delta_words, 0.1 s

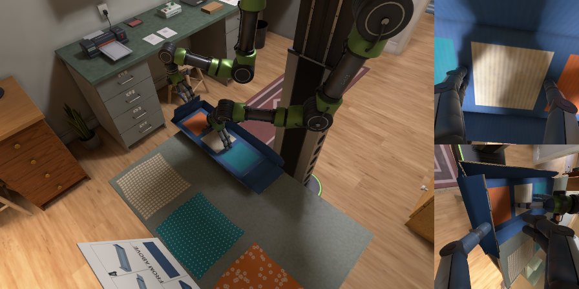R -197 827 987, 44 75 -49, 49 -66 -56, 53, tips 0 -36 146, 12 34 147, -12 34 147. L -59 934 819, 1 100 0, -68 1 73, 126, tips 0 75 145, 12 -74 147, -12 -74 147. Base. Camera 950, -5 77 64, 100 7 0

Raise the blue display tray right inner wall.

R right 6 down 1 near 7 tipaway 0 close 2t500502499i500499500m500499500 L right 2 down 15 near 4 tipaway 0 close 9t500496502i500504501m500505502 B500500500
